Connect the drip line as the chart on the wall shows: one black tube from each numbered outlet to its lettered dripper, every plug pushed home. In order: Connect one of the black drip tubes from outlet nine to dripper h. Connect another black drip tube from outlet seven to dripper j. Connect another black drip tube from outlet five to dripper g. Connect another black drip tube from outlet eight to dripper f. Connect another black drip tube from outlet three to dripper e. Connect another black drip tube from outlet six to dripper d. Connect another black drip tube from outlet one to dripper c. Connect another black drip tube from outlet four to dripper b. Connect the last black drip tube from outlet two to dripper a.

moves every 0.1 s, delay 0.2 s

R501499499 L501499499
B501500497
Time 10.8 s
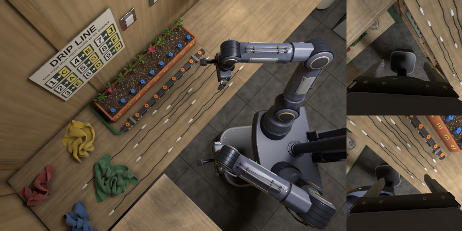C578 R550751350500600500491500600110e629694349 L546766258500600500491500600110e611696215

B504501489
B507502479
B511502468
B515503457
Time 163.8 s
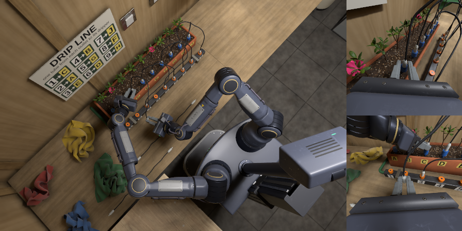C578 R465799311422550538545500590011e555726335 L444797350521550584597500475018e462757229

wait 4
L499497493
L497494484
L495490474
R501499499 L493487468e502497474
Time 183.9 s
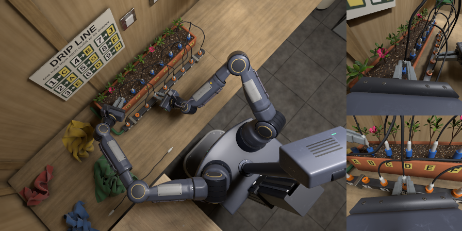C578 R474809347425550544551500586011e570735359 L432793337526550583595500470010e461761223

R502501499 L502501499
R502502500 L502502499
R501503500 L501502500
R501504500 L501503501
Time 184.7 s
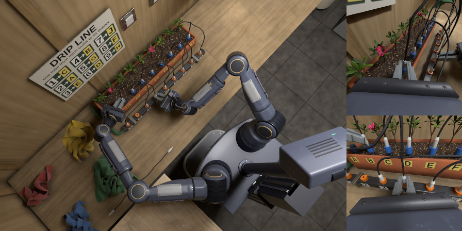C578 R474811347425549544551500586011e569737360 L432795337526550583595500470010e461763223

R501508501 L502507501499500500500
R501509501 L501508501
R501509501 L501509501
R501507500 L501507501
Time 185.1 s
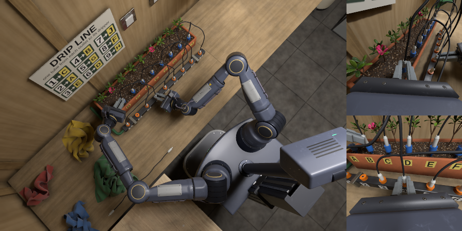C578 R474812347425549545551500586011e569739360 L432796337526549583595501470010e461764223

hold
hold
hold
hold
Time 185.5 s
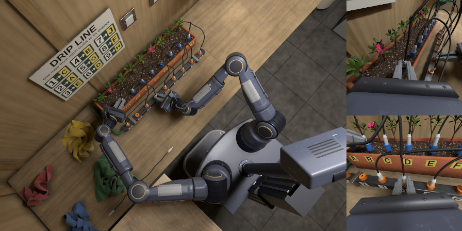C578 R474813347424548545551500586011e568740360 L432797337526549583595500470010e461765223

R501506501 L501504500
R500504501 L501503500
R501503501 L501501500
R501502501 L502500500
R501500501 L502498500
R501499501 L501497500
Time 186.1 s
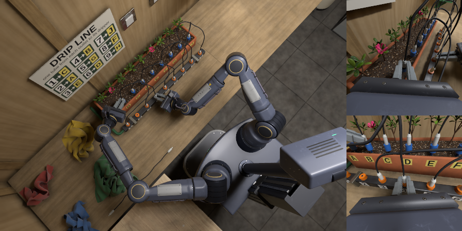C578 R474813347425549544551500586011e569739360 L432797337526550583595500470010e461765223

hold
hold
hold
hold
hold
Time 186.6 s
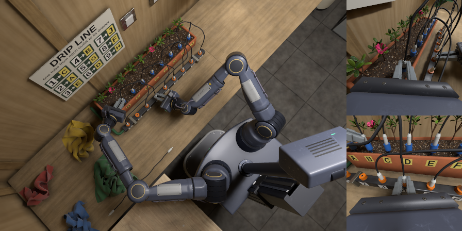C578 R474813347425550544551500586011e569739360 L432797337526551582595500470010e461764223

L501498500
R501500501500500500514 L501498500500500500514
R501500501500500500510 L501498499500500500510
hold
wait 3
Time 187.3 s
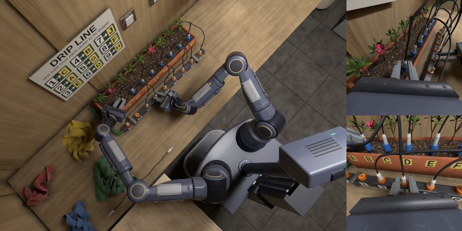C578 R474813347425550544551500586025e569738360 L432796337526551582595500470024e461764223

hold
L502500500
hold
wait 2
R508497495 L499496493
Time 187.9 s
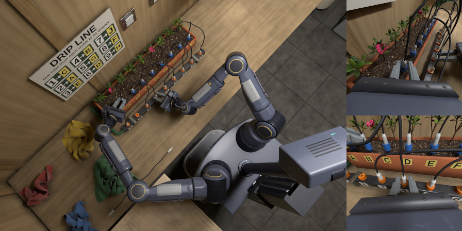C578 R474813347425550544551500586021e569739360 L432797336526551582595500470020e461764223

R514495491 L497493485
R520491487 L494489477
R523489485500499499500 L492486472499500501500
R522486484501498497500 L489484467498500502500
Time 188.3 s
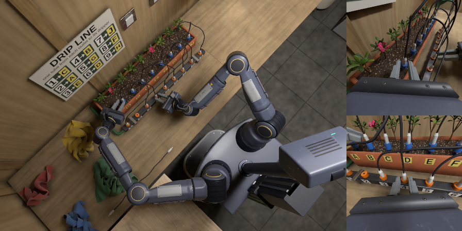C578 R478812344425550544551500586021e570737360 L431795332526551582595500470020e461763221

R519485484501497494500 L488483464496501503500
R514484484501496492500 L486482464495502503500
R511484485501495492500 L485482465494502503500
R509484485501494491500 L485482465494502503500e503489495
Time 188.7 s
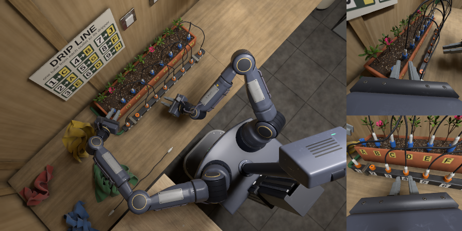C578 R486806338427554542548496588021e574730358 L425789319525555580595502469020e463758213

R509484486501494491500 L486483464494502504500
R509485485501494491500 L487484464494502504500
R509488485501494490500 L490486465493502504500
R508491485502494489500 L494490465491502505500
